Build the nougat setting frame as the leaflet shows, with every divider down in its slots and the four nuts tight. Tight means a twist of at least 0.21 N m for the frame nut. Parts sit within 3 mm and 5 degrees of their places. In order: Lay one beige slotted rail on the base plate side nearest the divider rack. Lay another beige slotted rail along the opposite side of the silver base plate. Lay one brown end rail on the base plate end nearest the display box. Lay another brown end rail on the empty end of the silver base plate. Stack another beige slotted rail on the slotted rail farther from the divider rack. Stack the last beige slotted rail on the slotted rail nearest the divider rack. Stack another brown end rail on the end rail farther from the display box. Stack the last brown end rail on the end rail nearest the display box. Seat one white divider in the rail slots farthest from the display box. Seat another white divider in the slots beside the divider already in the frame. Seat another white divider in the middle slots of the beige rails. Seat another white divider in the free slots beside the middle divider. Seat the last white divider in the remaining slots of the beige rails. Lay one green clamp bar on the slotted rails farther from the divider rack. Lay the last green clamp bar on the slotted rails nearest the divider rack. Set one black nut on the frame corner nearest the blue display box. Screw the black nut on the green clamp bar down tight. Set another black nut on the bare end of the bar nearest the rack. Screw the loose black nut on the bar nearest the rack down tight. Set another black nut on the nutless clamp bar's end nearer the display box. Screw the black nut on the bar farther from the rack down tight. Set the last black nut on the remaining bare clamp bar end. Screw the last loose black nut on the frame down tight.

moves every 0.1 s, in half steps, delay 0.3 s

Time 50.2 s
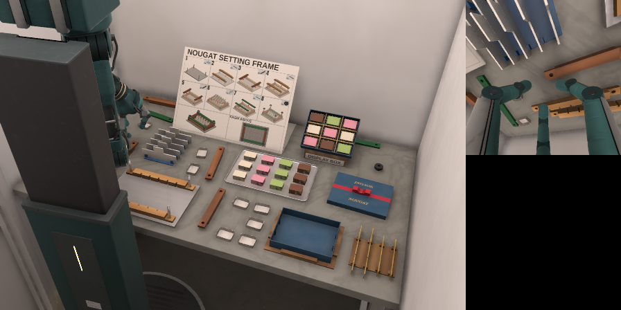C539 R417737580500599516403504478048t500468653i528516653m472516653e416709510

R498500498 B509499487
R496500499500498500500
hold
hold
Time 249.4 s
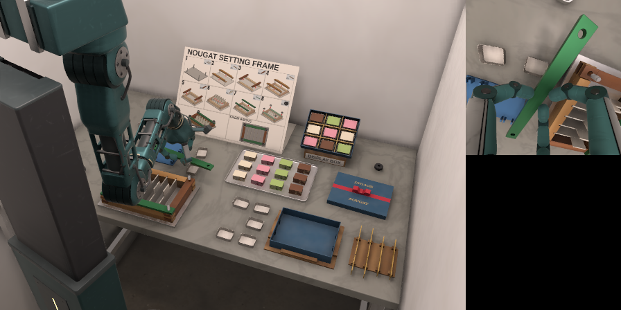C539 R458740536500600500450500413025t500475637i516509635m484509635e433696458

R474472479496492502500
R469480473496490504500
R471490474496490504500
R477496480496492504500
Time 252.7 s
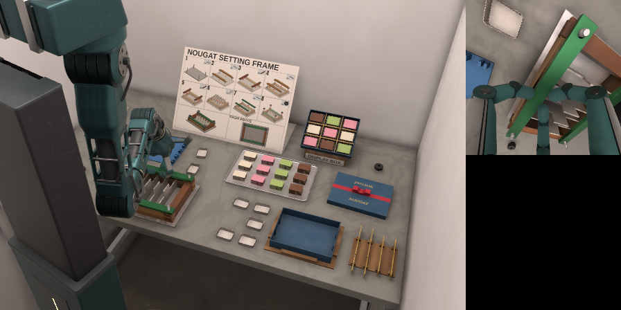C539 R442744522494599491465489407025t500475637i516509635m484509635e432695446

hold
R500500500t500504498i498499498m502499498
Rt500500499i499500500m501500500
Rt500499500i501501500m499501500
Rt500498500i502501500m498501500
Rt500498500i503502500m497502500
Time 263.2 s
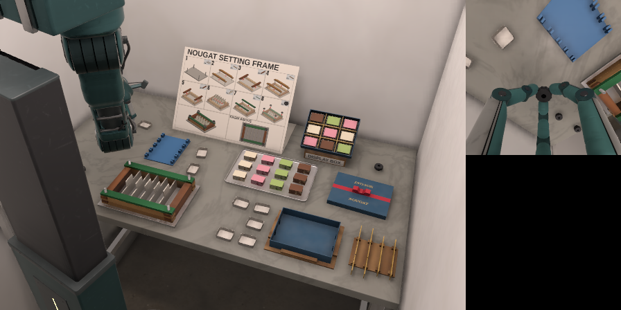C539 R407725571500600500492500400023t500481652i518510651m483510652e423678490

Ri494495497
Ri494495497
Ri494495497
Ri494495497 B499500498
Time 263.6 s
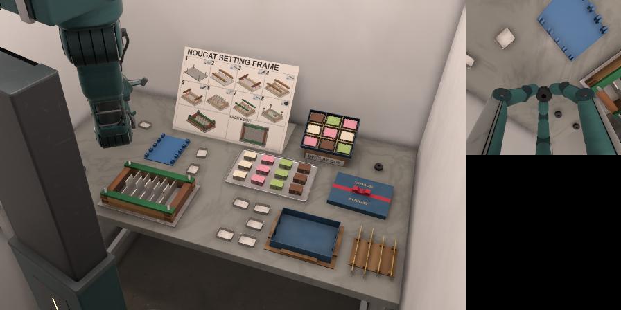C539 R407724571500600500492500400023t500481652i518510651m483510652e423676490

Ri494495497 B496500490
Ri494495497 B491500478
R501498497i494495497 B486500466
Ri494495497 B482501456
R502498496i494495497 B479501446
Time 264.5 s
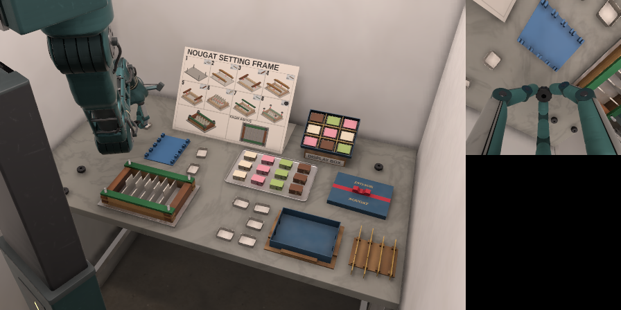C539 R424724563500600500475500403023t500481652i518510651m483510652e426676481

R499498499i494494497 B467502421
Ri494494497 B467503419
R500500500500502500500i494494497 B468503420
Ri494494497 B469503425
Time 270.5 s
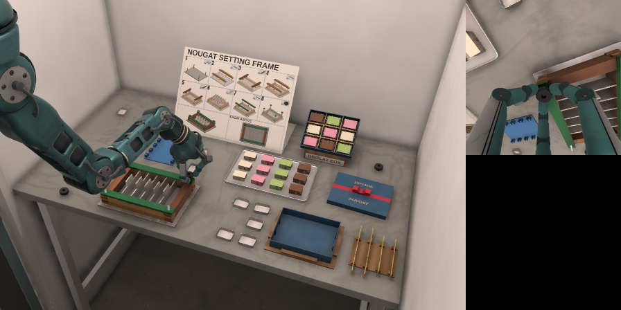C539 R466738516501600506404502474023t500481652i518510652m483510652e417676450

R502500501i494493497m505495498
Ri494493497m505495498
Ri494493497m506495498
Ri494493497m506495497
R500500500i494493497m506495497
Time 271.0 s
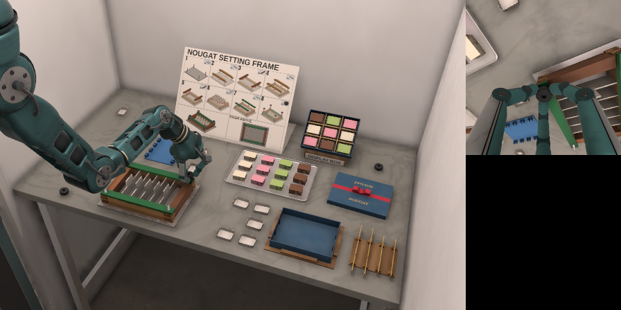C539 R466738516501600506403502474023t500481652i518510652m482510652e418676450

Ri494493497m506495497
Ri494493497m506495497
Ri494493497m506495497
Ri494494497m505496497
Rt500502499i498497499m502498499
Rt500499500i501500500m499500500
hold
Rt500498500i502501500m499501500
Rt500498500i502501500m498501500
Rt500496500i503502500m496502500
Rt500490500i508505500m492505500
Rt500489500i508505500m491505500
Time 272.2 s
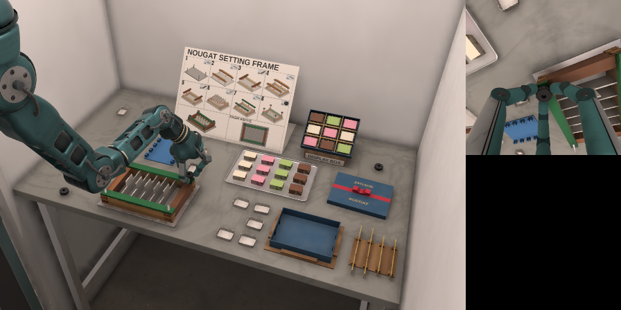C539 R466738516501600506403502474028t500479652i520511652m481511652e417676450

hold
hold
hold
R502500501
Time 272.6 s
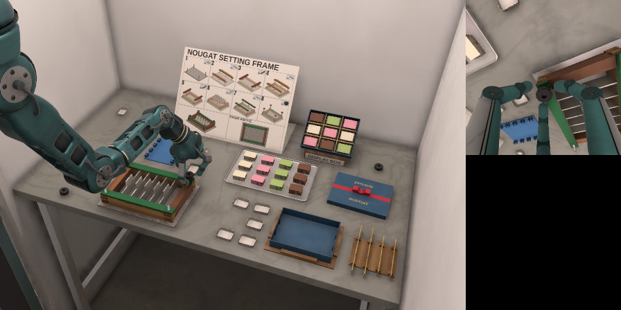C539 R466738516501600506403502474047t500468652i528516652m472516652e418676450

R519500506496500501500
R540498514489500503500
R521496527489500503500
R479500537
R445500517
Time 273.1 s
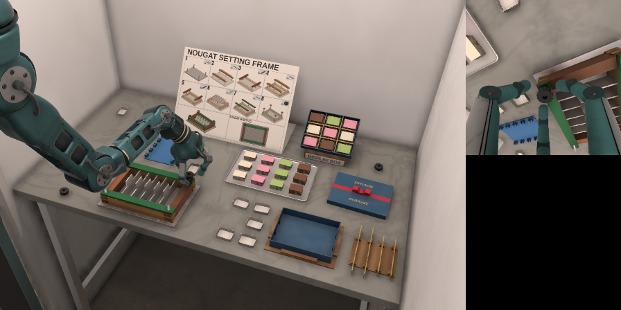C539 R469738517500600504403501474050t500467652i529517652m471517652e421673454

R430498490
R454498457i493496499
R491500433i498499500
R532502441t500502500
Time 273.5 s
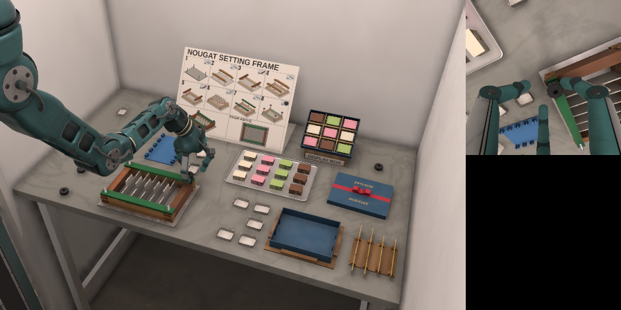C539 R464738521499600500403499474053t500467652i532519653m471517652e418673456

R559506463t500508499
R562498510
R544498550t500501500
R513498569m507496499
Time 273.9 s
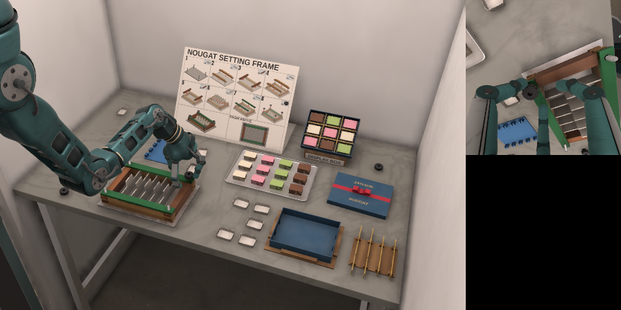C539 R464738510499600500403499474051t500465653i529517652m471517652e417677448

R472502560m506496499
R443500523m502499500
R431498488
R451498454i492496498
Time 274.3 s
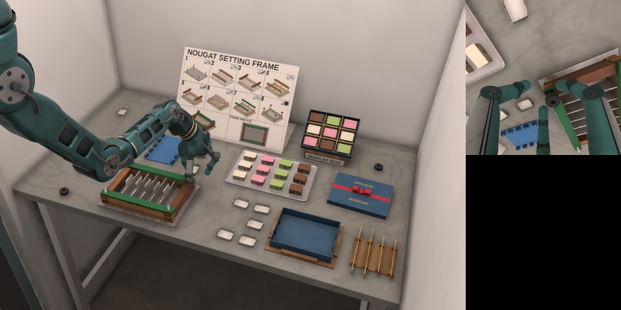C539 R470738520499600499403499474051t500467652i530517653m470517652e422671458

R486500435i498499500
R529504444
R556508464t500509498
R560502509
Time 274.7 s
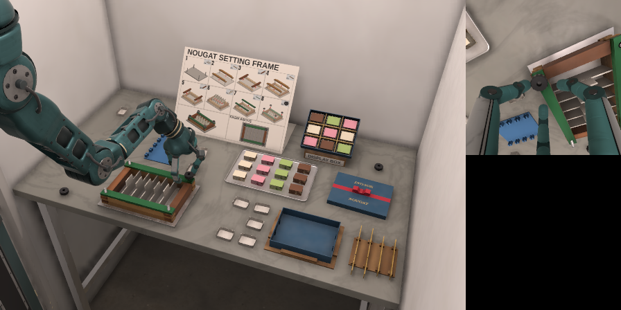C539 R460737516500600501404501474054t500460654i529517652m471517652e415677450

R540498547t500501500
R510496564
R470500558t500499500
R447500524
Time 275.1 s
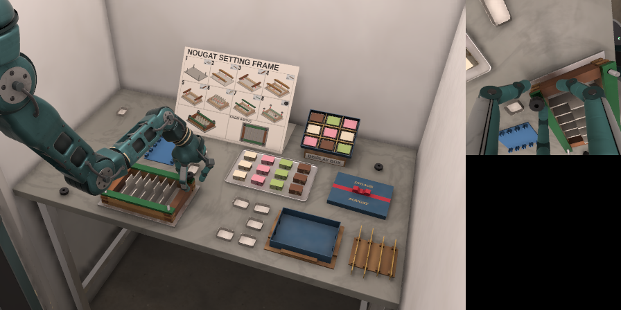C539 R469738513499600500404499474054t500467652i529517653m466520654e421674453

R435498487
R457500454i493496498
R492502435i498499499
R533504443
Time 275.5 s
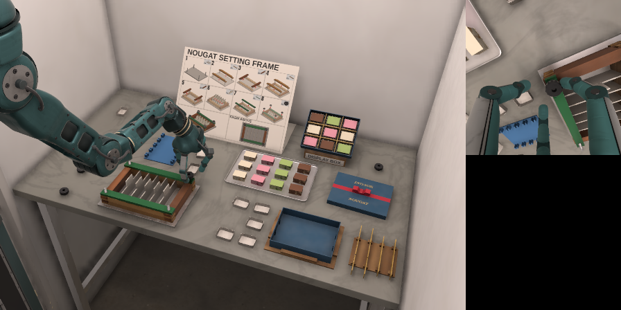C539 R464738521499600500403499474053t500466652i532519653m471517653e418674455

R560504468t500509499
R563498514
R544500550t500501500
R510500564
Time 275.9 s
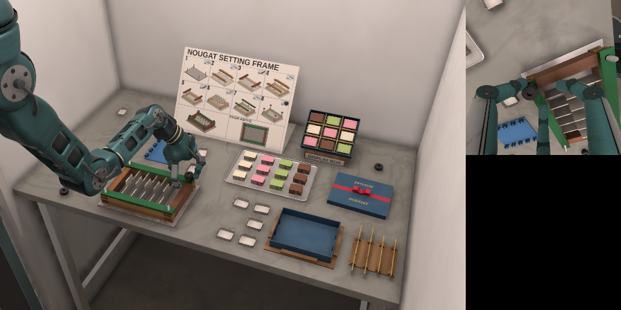C539 R464738511499600500403499474051t500465653i529517652m471517653e417677448

R468500557
R443498523
R433496488
R455496455i492495499
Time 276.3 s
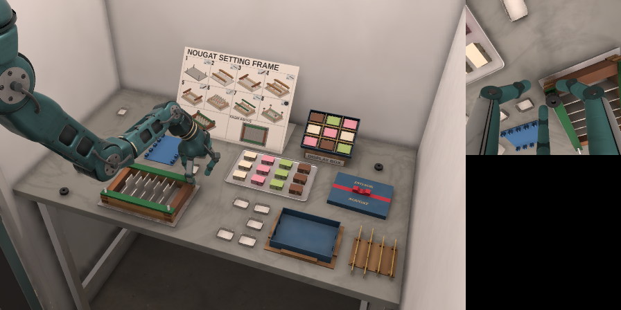C539 R470738520499600499403499474051t500467653i530517652m470517653e422671459

R492500435i498499500
R533502443
R558502465t500508498
R560498509
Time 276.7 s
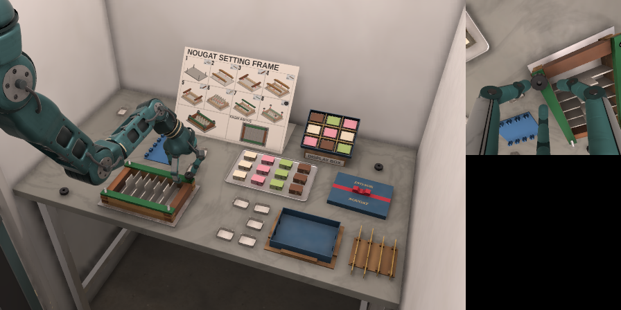C539 R460737517500600501404500474054t500461654i529517652m471517653e416677450

R541500545t500501500
R509500563
R470502560t500499500m506497499
R445500525m502499500
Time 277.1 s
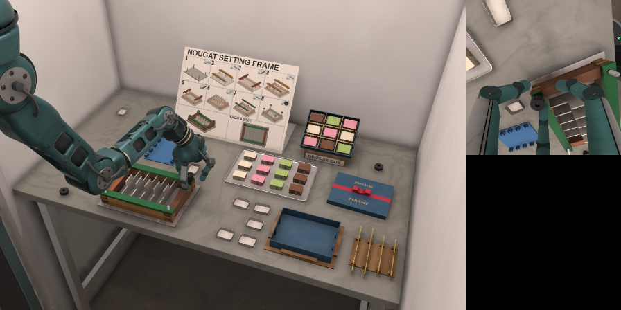C539 R470737513499600500404499474055t500467652i529517652m465520654e421674454

R433496488
R455496454i493496498m499500500
R491500433
R533504443t500503500i499500500
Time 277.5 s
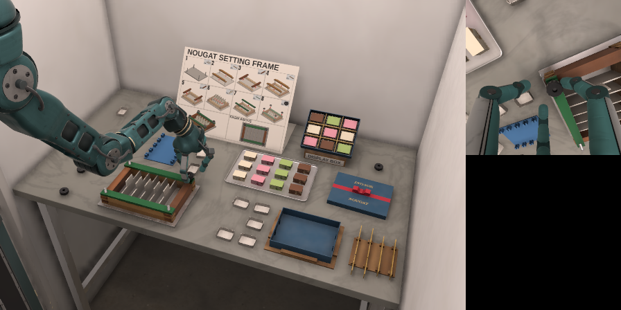C539 R464738521499600500403499474053t500466652i533519653m472516653e418674456

R558506465t500509499
R560502509
R542502548t500501500
R512500566m506497499
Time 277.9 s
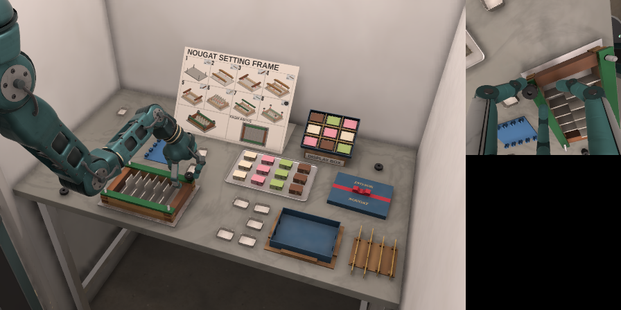C539 R464738511499600500403499474051t500465653i529517652m471517653e417677448

R470500560m506497499
R445500523m502499500
R433498487
R455498454i493496499
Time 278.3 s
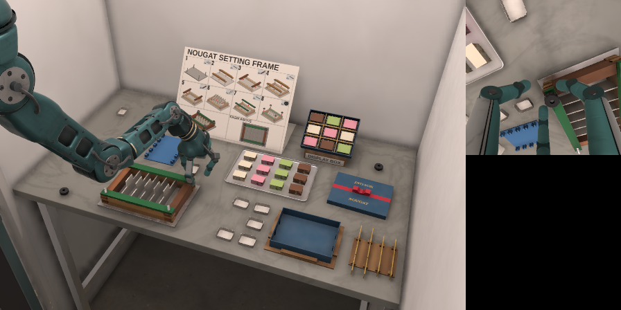C539 R470738520499600499403499474051t500467653i530517653m470517653e422671458

R492500435i498499500
R533504443
R560504466t500509498
R561500512t500504499
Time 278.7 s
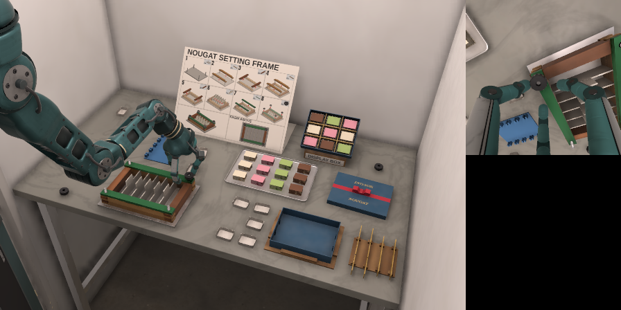C539 R460737516500600501404500474054t500460654i529517653m471517653e415677449

R542498550t500501500
R512498566t500499500m507496498
R472500560
R445500525
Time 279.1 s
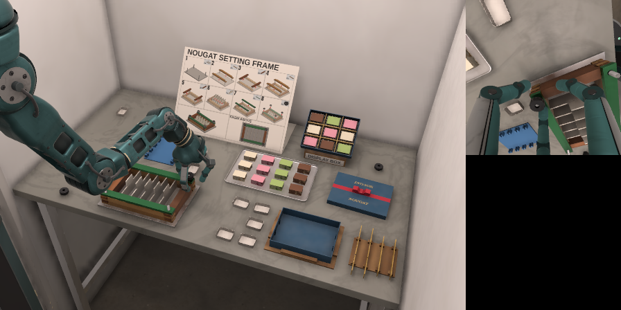C539 R470738513499600500404499474054t500467652i529517653m465520654e421673454

R433496488m499500500
R453496455i492495498
R488498434i497498499
R531502444i499500499
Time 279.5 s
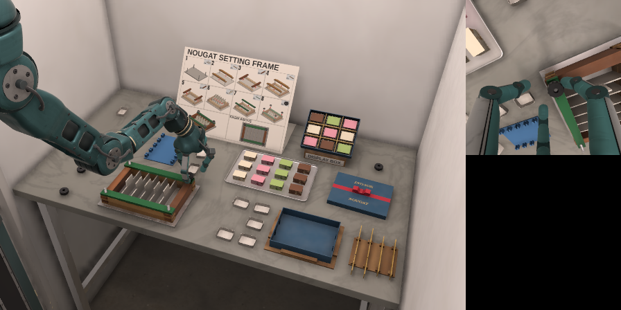C539 R464738521499600500403499474053t500466652i533519654m471516652e418673456

R557506469t500509498
R559500513
R540498549t500501500i501500500
R507498562m505497499
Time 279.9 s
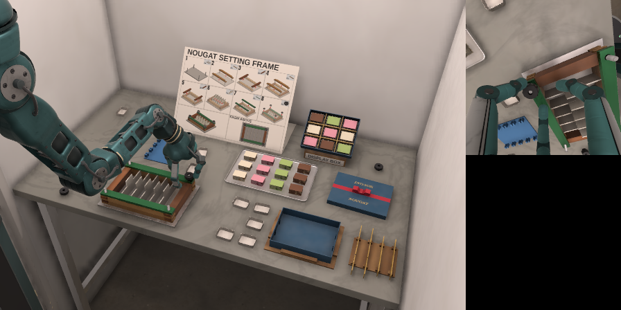C539 R464738511499600500403499474051t500465653i528516652m471517652e417677448

R467502555
R444502521
R435500487
R472498469i493496499
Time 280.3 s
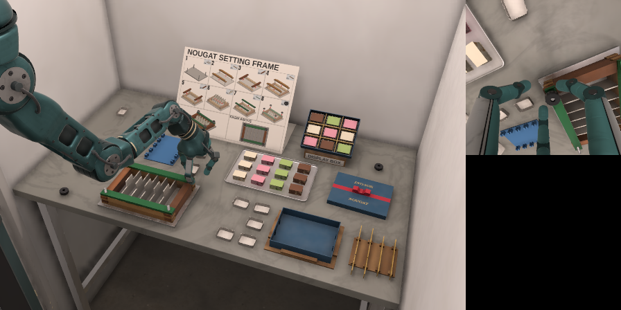C539 R470738520499600499403499474052t500467652i530518652m470517652e421671458

R524498469i498499500
R541500483
R524502495
hold
